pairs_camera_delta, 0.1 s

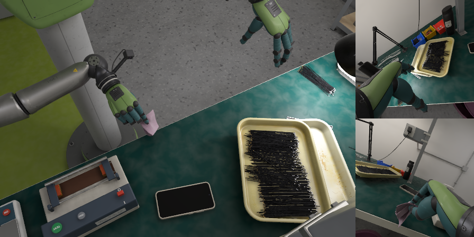R -98 9 811, 50 70 51, 36 36 -86, 0, tips 15 30 123, 18 45 124, 6 45 63, -10 43 56, -22 42 51. L 226 -183 729, -2 53 85, -71 -60 36, 96, tips 15 12 123, 21 -106 124, 4 -106 125, -13 -107 122, -28 -104 102. Camera 783, 2 -53 -85

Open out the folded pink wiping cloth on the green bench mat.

R: position x=-3 y=+2 z=+15 rotation rx=-7.0 ry=+5.4 rz=-1.2 thumb thumb_x=+0 thumb_y=+7 thumb_z=-1 index index_x=+1 index_y=-8 index_z=-3 middle middle_x=+0 middle_y=+0 middle_z=+1 ring ring_x=+0 ring_y=+0 ring_z=+0 little little_x=+1 little_y=+0 little_z=+1 | L: position x=+0 y=+0 z=+0
